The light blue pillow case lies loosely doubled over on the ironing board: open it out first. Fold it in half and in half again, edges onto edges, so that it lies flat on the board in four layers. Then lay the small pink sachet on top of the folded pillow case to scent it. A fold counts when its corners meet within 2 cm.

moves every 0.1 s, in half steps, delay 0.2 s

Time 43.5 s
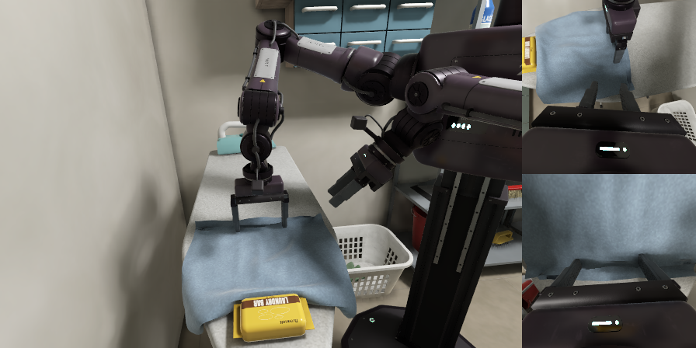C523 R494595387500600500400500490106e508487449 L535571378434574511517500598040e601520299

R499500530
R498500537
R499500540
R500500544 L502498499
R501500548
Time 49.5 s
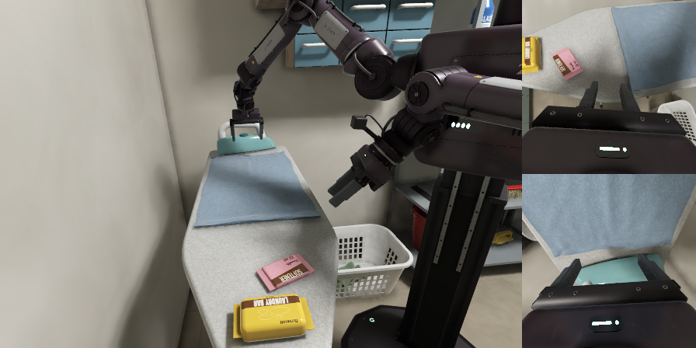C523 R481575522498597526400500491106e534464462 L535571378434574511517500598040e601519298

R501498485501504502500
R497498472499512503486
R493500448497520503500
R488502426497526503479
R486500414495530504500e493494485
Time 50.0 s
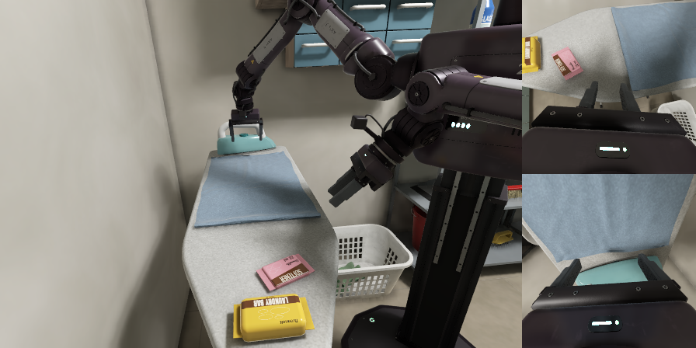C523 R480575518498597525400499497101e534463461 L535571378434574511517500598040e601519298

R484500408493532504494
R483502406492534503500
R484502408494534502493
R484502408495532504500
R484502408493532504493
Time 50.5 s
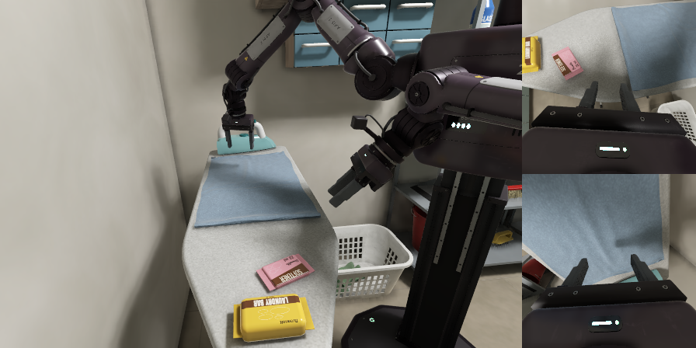C523 R475575493502598520404496527073e534461459 L535571378434574512517500598040e601519298

R484500408493534504500
R483500406493534504493
R483500406495532504500
R484502408495532504493e475518496
R484502408493534504500e473520494
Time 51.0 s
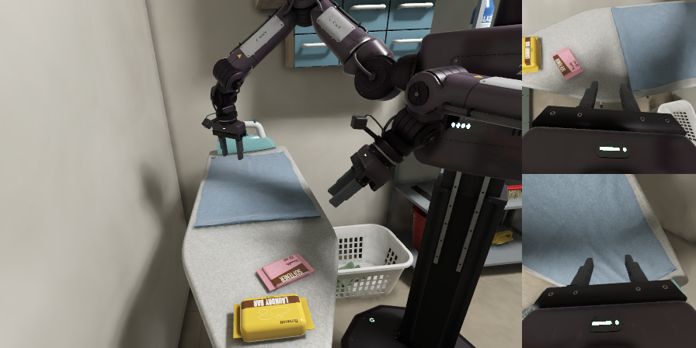C523 R470576468503599514417495556058e532463459 L535571378434574511517500598040e601519298

R484500408493534504494 L503500501500500500497
R484500408495532504500 L499504509501504502500
R482502409495532504493 L496510518501508504500
R482502409493534504500 L489520531503514508500
R484500408493534504494 L485528543504518511492
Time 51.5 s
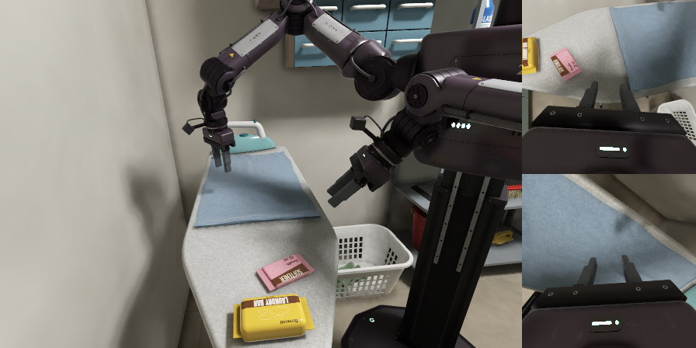C523 R464577442503600508439495579039e526468459 L534572379434574513519500598040e601520299

R484500408493532504500e463530479 L485532549504520513500
R484502408493532504500e461528471 L486532551504520513500
R484508415495530504500e462528468 L486532547504516511500
R487516422497528503500e463526464 L489530544503512508500
R491526429496524501500 L492530539
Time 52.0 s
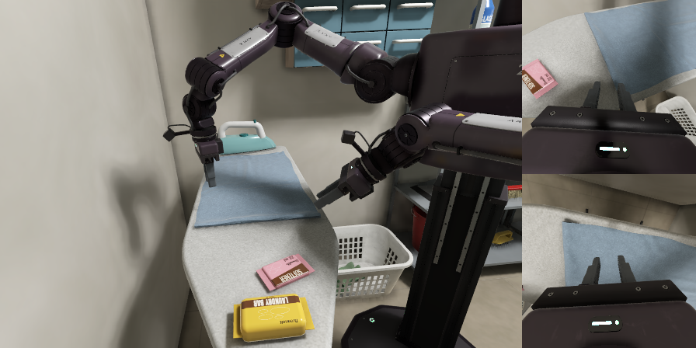C523 R459578417501600502466499594032e517476455 L529580391430566526535500594032e602525299

R494532437498520501500 L496528531
R494536443499516503500 L499520523
R495534447499514503500 L501512515
R499524460498510501500
R500514475500508500500 L503500501
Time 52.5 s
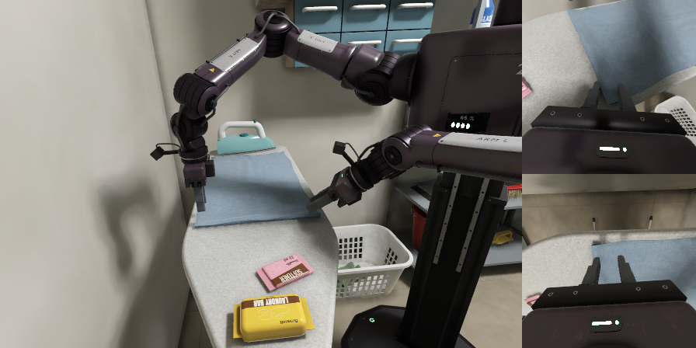C523 R455587399500600500486500599032e508482444 L527588400430565529539500592032e598528305

R500504487
hold
hold
hold
R504504501 L501504497
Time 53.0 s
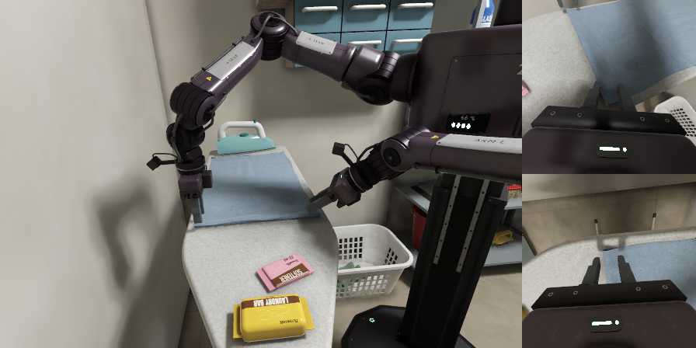C523 R455590394500600501491499600032e505484438 L527588400430565529539500592032e598529306

R506510500 L501510496
R506516500 L500518494
R506522500 L500522494
R504522501 L503522495
R504516501498500501492 L501516497501500502493
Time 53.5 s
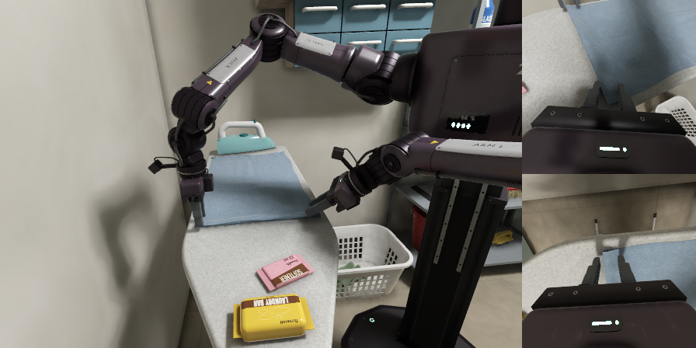C523 R455593393500600500491500600032e505485438 L526591399430565529539500592032e598529305

R505508503 L502510499
R504504505500500500485 L503504501500500500485
R502504506 L501504504
R503504509500500500478 L502504506499500498480
R504504507 L499504503
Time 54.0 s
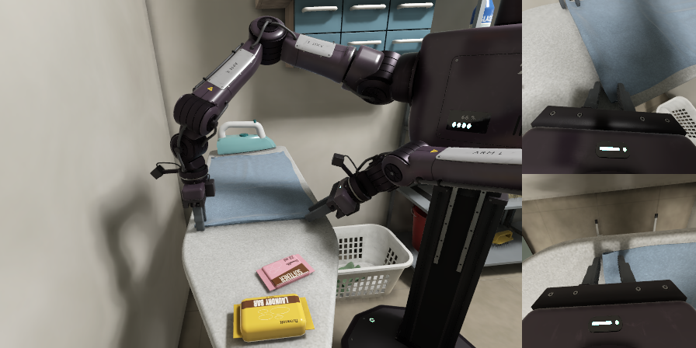C523 R456596394500600500491500600030e504487437 L526594399429564530539500592022e598530305

R504504505499500498495 L499504503498500501495
R505504509499500498495 L499504504498500501495
R505504509 L501504504
R506504511 L499504504
R506504511 L500504506
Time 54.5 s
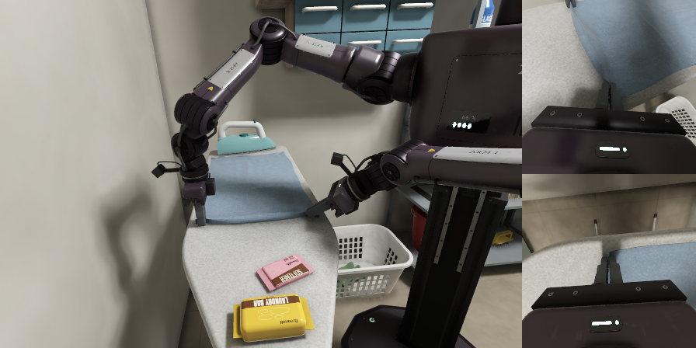C523 R455596395500600500491500600004e504487439 L526594400429564530539500592003e598530307

R505504509502500499500
R505504509
hold
hold
R504502505 L503502501
R504496501 L502496499
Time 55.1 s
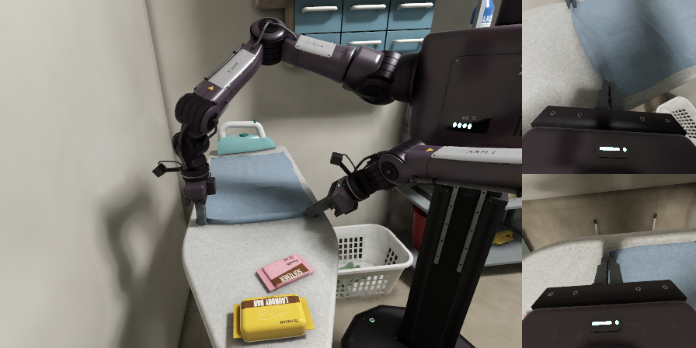C523 R456596396500600500490500600004e504487440 L526594401429564529539500592003e597530307

R506484492 L501484491
R506470481 L502470480
R508456468 L506458473
R509448459 L506450466
R509444453 L507446458501498502500
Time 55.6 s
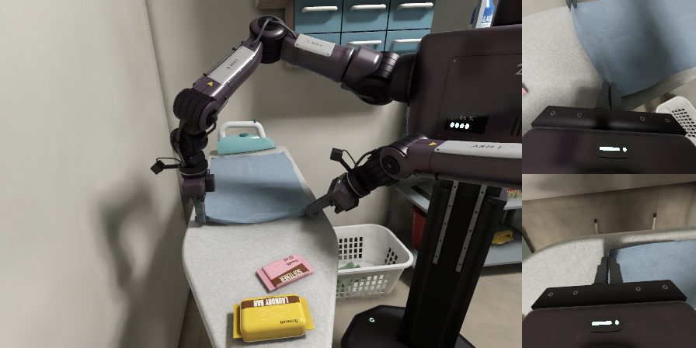C523 R456592394500600500491500600004e505485439 L526590398429564530539500592003e598529305

R509442444 L506442447501496502500
R509440438 L504440442501492504500
R508442436 L504442442501492504500
R506454449 L506456454501494502500
R506470466e497500473 L504472469501496502500
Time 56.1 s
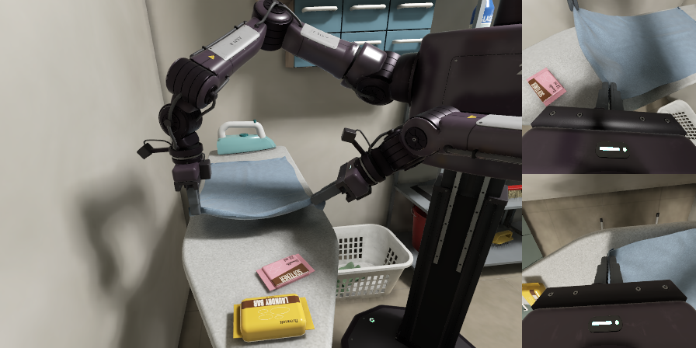C523 R458577379500600500491500600004e506478431 L526575385427563527535500594003e605523295

R504486486 L502486487
hold
R503498501
L504498501
hold
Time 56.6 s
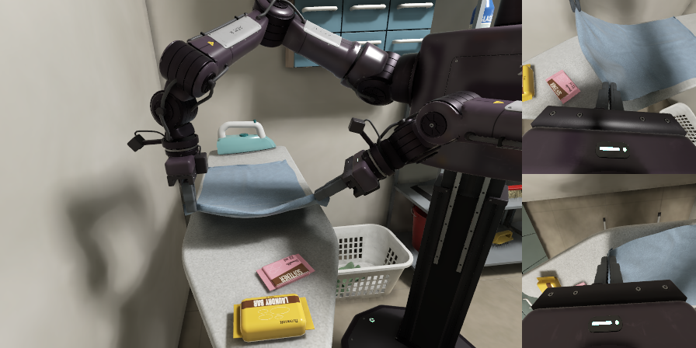C523 R458572372500600500491500600004e506477426 L527570379426562526533500594003e609520290

hold
hold
R504498501
hold
L504498499
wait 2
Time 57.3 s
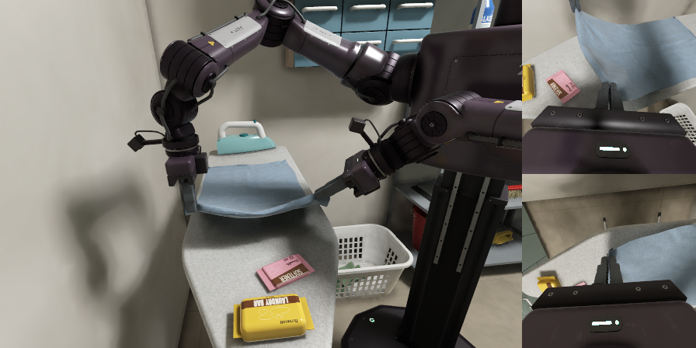C523 R458572372500600500491500600004e506477426 L527569379426562526533500595003e609520290

hold
R501494516 L501496516501502504500
R499492536 L499494536502508506500
R496490563 L500492563503514509500
R494492582 L498492583506518513500
R494504589 L498506587506520513500
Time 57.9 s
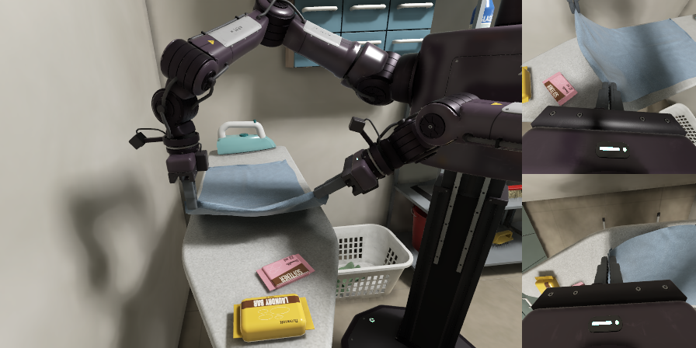C523 R458571375500600500490500600004e507476429 L526569382425560528535500594003e608520292

R494522584 L496522583506518513500
R496540575 L498540575506516513500
R497550566 L499550566506516511500
R498552558 L500552557505514509500
R499548549 L501550548504510507500
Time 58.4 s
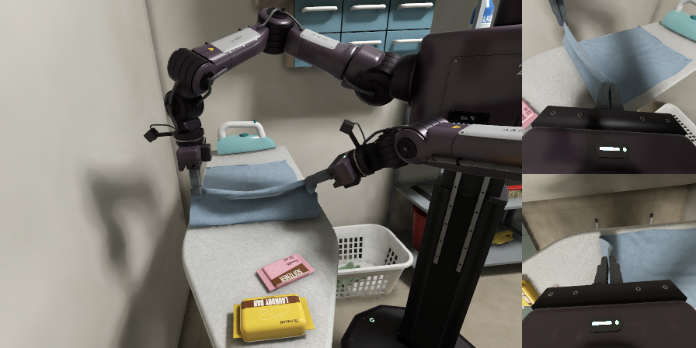C523 R455575398500600500491500600004e509481445 L525573405425550543550500587003e601525300

R503542533 L502544531504506505500
R502536518500500500504 L503538516503504503505e499532517
R503530508 L502532506e506536511
R504524505501502502514 L503526501500500500515e507532508
R503514503 L503516501e504518505
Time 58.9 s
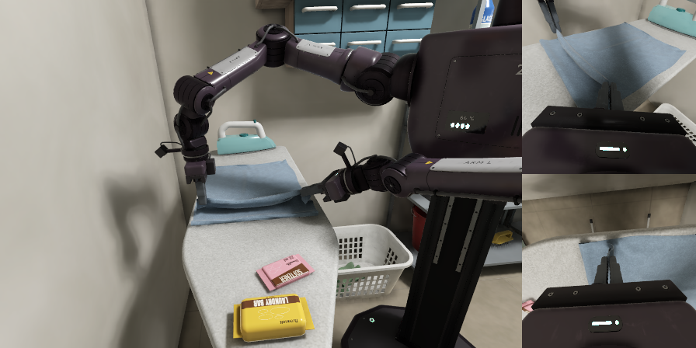C523 R454589409500600500490500600004e509489451 L524586416426544551557500582003e597533308

R503504503500500500512 L503508503500500500519e501508504
R503500501
hold
hold
R504496501500500500508 L504498499500500500508
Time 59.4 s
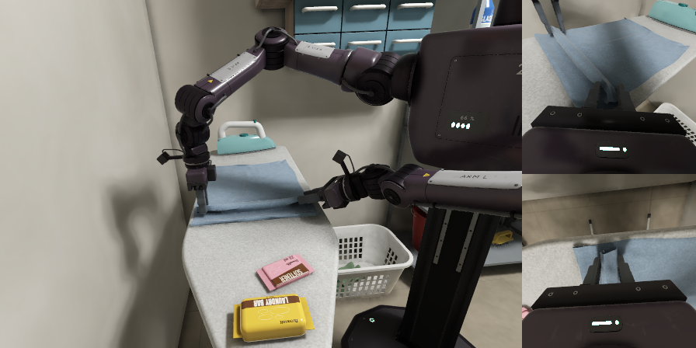C523 R454593409500600500491500600030e508491451 L524591416426544552557500582030e599537309

hold
hold
hold
R504496501
R504490499 L504492499
R506482498 L507482496
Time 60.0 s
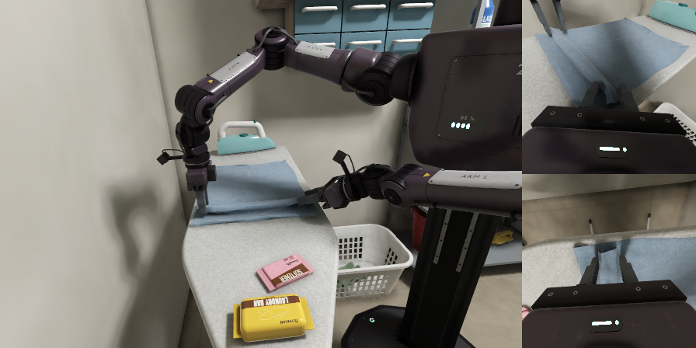C523 R454593409500600500491500600038e508490451 L524591416426544552557500582038e599537309

R511464494 L513466489
R517452494500500500503 L519452481497498499500
R537452498 L526446464496496495500
R556460504500500500504e525492536 L528446446495492491500
R571472512e534476537 L531454435494488487500
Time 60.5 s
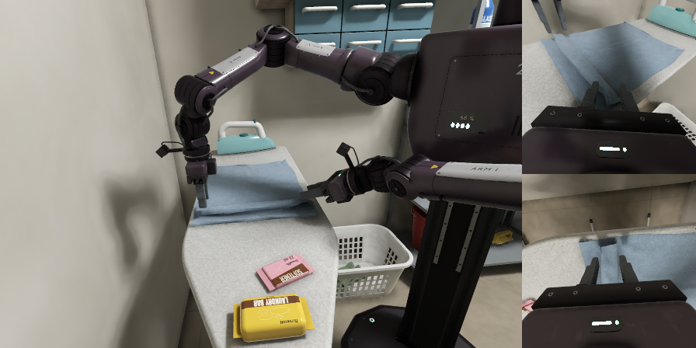C523 R456586408500600500491500600038e509488453 L526584414426545551557500582038e600534305

R584484518e542466537 L531462428491484486500
R592490522e549464539 L533466422490482484500
R594492523 L533466417490482482500
R580492519 L528470427490486484500
R558494514 L520478447494490487500
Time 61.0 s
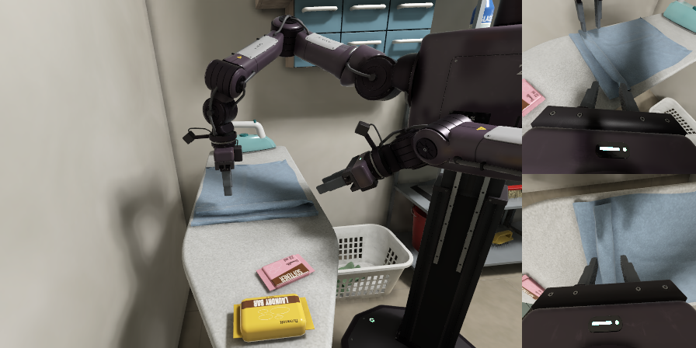C523 R475580411500600500491500600042e520482464 L534572395427556539547499588038e608528293

R532498508 L511488471496492493500
hold
L502500499499500498500
R503498501
hold
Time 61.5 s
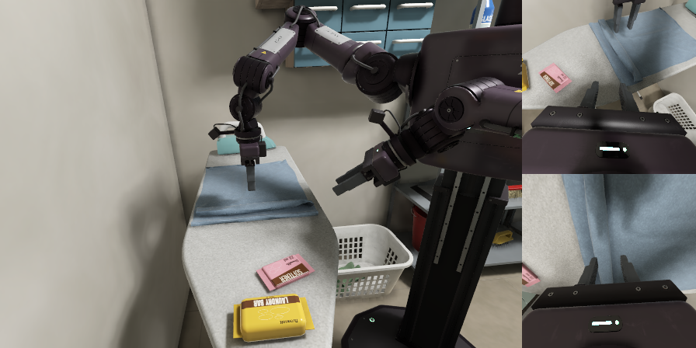C523 R488579415500600500491500600042e528477468 L539567383429564529539500592038e610523290

hold
hold
hold
R500498500 L501500504
hold
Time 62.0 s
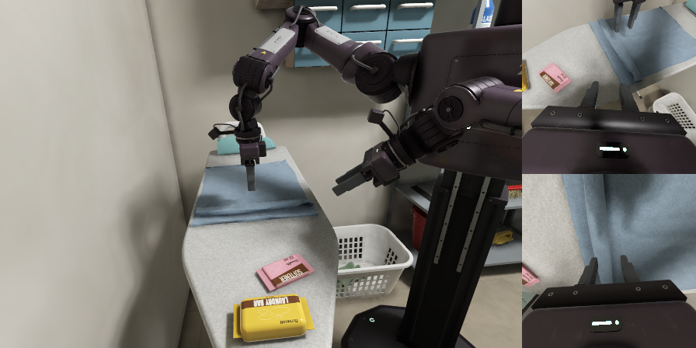C523 R488579415500600500491500600042e528476468 L539567383430564530539500592038e611523290

hold
R504498501500498500506
R504500499500492500500
R503502497500486500511
R504504494500476500500
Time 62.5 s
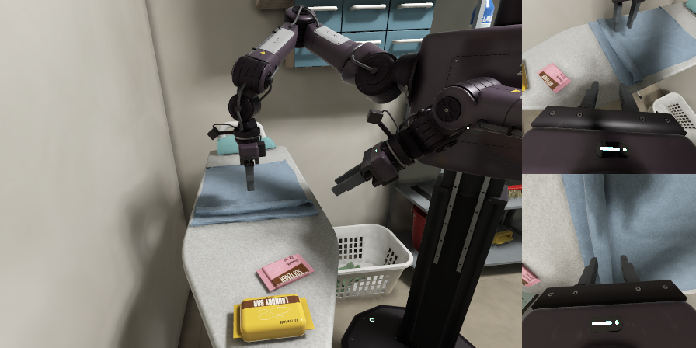C523 R488579415500600500490500600042e528477468 L538567384430564530539500592038e610523290

R505506490501468502506
R505508490499466503500
R505508490498466501505
R506506492500466500500
R503506491500466500506
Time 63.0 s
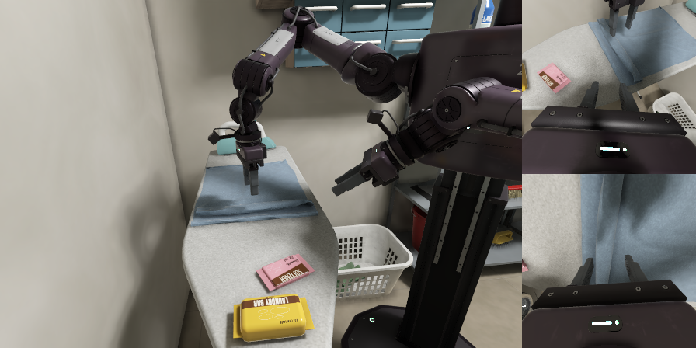C523 R488581413500600500467500595058e527477467 L538567384430564530539500592038e610523290

R503508491500468500500
R503506491500468500505
R506506492500466500500
R506508492500466500505e490500489
R505508490500466500500e487500487
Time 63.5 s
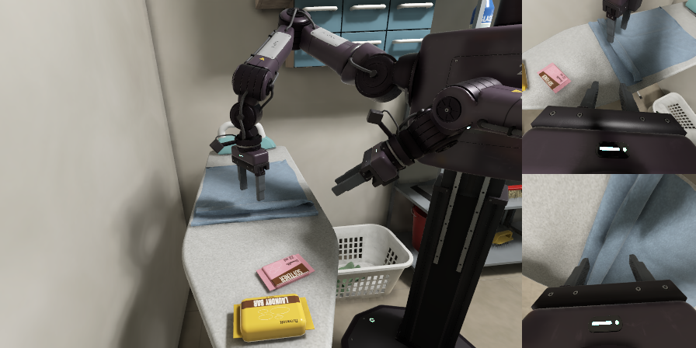C523 R489583410500600500439500579074e524478465 L538567384430565530539500592038e610523290

R505506490500466500505
R505506490501466502500
R506508492500468500506
R506506492498468501500
R504506492498466501505
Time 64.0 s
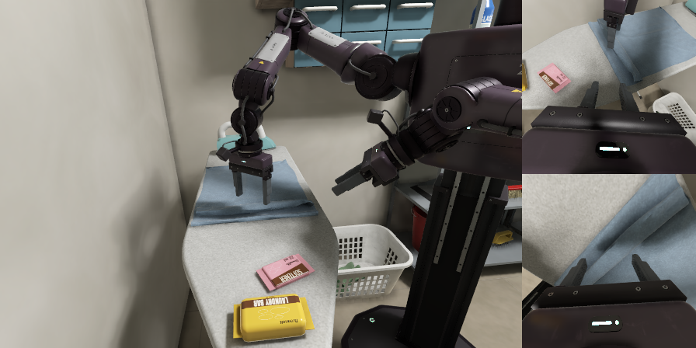C523 R489586407500600501417500555084e521478463 L538567384430564530539500592038e610523290

R506508492500466500500
R505508490500466500505
R505506490501466502500
R505506490501468502506
R506506492500468500500e489502487
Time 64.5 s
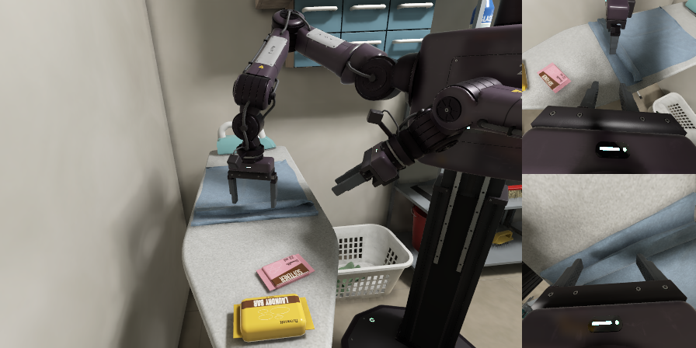C523 R490588405500600500403500526100e519480461 L538567384430564530539500592038e610523290

R504508492500468500500e489500487
R504510492500472500500
R504514494500478500500
R502518499
R501518504
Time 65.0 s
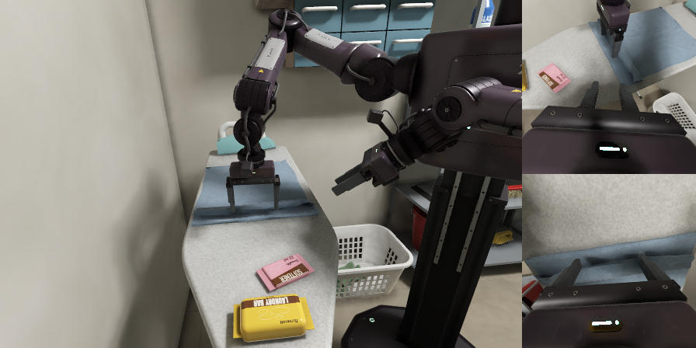C523 R490591402500600500400500496106e517480458 L538567384430564530539500592038e610523290

R502512512
R501506523
R500502532
R499498536
R500498538
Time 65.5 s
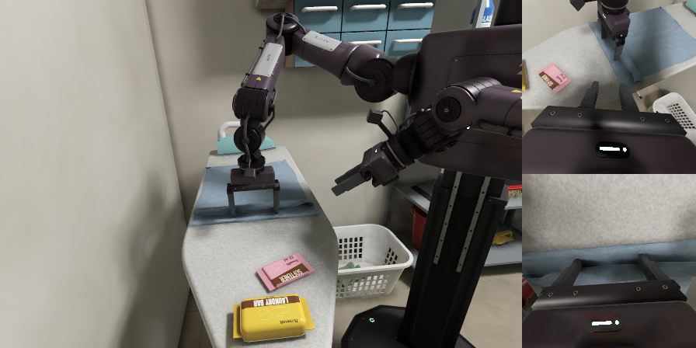C523 R490595404500600500400500491106e516481458 L538567384430565530539500592038e610523290

R501498540
R499498540
R498498539
R500498538
R500496538
